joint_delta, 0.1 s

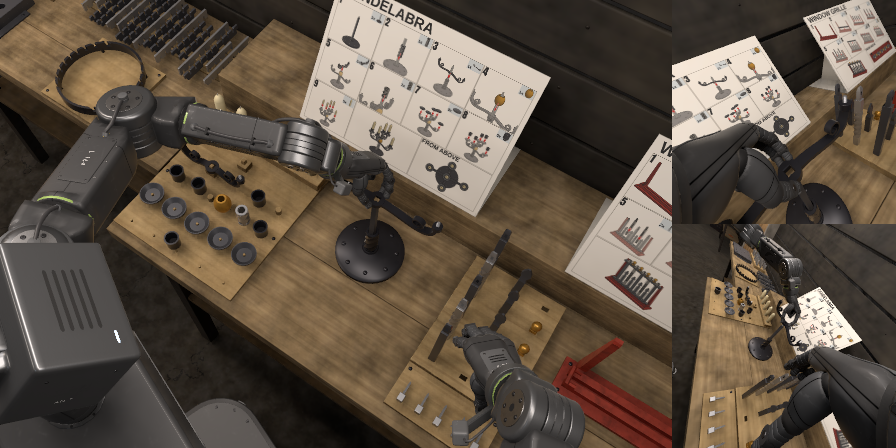R joints -40 117 44 110 130 -51 -34, 472 -226 324, 0 0 -100, 44 90 0, 81, tips 13 -10 103, 18 89 104, 3 89 105, -11 90 102, -24 88 86. L joints 70 45 -71 104 53 -62 70, 585 115 213, 2 -35 -94, -100 -4 0, 22, tips 12 -22 104, 20 -57 105, 6 -56 105, -8 -35 47, -18 -35 43. Torso joints 785. Base. Camera 188 -290 1190, 28 37 -89, 80 -59 1

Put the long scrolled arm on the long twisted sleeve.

L494500498496497507496485t504470488i498515495m498514494r500500500l500500500 B500500500
